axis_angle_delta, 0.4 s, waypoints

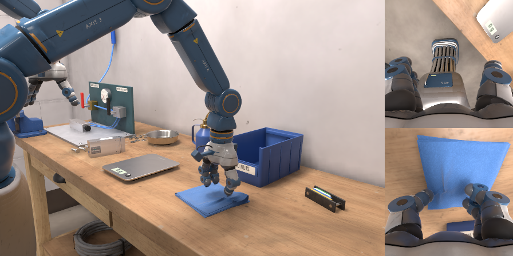R 304 -581 55, 3 2 -100, 82 57 3, 50, tips 0 -37 116, 15 35 118, -15 36 117. L 440 -81 256, 0 0 -100, 0 -100 0, 115, tips 0 72 116, 15 -71 117, -15 -71 117. Camera -481 -541 385, 97 4 -23, 4 -100 0

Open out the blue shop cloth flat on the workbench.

right position: -0.2 0.7 -3.0; rotation: -0.07 0.09 0.99 3.7; gripper: 4.7; thumb: 0.0 0.2 0.0; middle: 0.0 -0.2 0.0
left position: 0.0 0.0 0.0
